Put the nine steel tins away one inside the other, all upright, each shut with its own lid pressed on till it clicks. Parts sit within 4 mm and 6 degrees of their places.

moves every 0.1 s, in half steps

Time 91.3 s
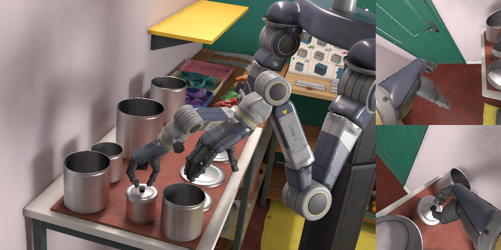C525 R484697562499600500400499494023t515528624i524566625m507566625r490540566l479539560e559669623 L527645499500600500594500533096t515512623i521394624m504394625r487393622l472396602e588661503

R500504500
R500506500
R503508499501500498500
R503510499
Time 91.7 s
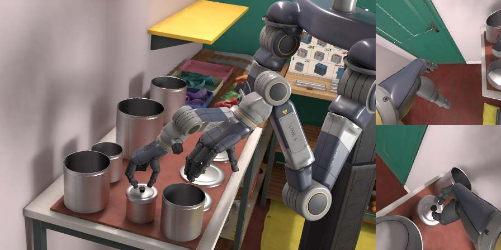C525 R484698563500600500400500494025t515527624i524567625m507567625r490540566l479539560e559668623 L527645499500600500594500533096t515512623i521394624m504394625r487393622l472396602e588661503

R503512499
R503512499
R503512499
R503508499
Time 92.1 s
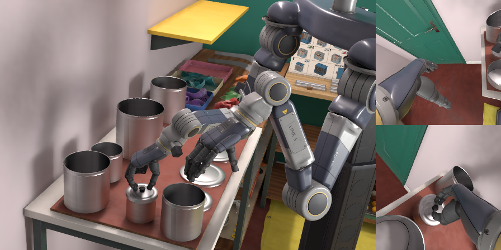C525 R484700563500600500400500494025t515527624i524567625m507567625r490540566l479539560e560669623 L527645499500600500594500533096t515512623i521394624m504394625r487393622l472396602e588661503

R503506499
hold
hold
R503502499t500504500i500497500m500496500
Rt500505500i500496500
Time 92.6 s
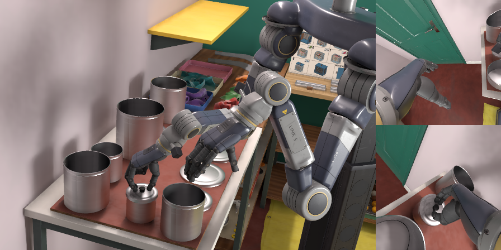C525 R484701562500600500400500494024t515527624i524567625m507567625r490540566l479539560e560669623 L527645499500600500594500533096t515512623i521394624m504394625r487393622l472396602e588661503

Ri500496500m500495500
Rt500504500i500496500m500495500
Rt500501500i500496500m500495500
Rt500498500i500496500m500495500
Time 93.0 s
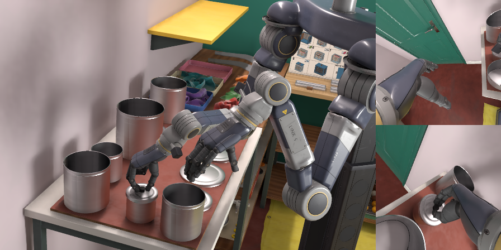C525 R484701562500600500400500494015t515531624i524561625m507561625r490540566l479539560e560669623 L527645499500600500594500533096t515512623i521394624m504394625r487393622l472396602e588661503

Ri500496500m499500500
Ri500495500m500501500
Ri500495500
Rt501510498i499496499m500494498r500500499l500500499
